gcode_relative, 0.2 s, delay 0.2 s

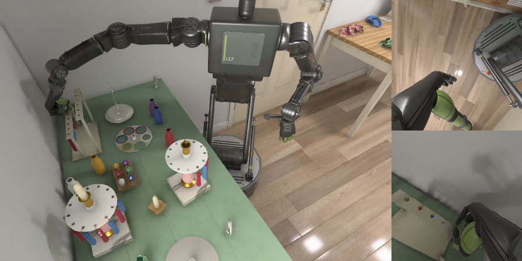R 320 -773 904, -14 21 -97, 48 -84 -25, 3, tips 18 33 106, 18 58 109, 6 45 63, -10 42 56, -22 42 51. L 84 267 698, -78 7 -62, -62 -20 76, 96, tips 15 12 123, 21 -106 124, 4 -106 125, -13 -107 122, -28 -104 102. Base. Camera 1026 -65 1630, -68 -10 -73, -13 99 -1

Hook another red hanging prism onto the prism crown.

T1 G91 G1 X5.2 Y-8.5 Z4.5 A0.0 B0.0 C0.0 S0.0
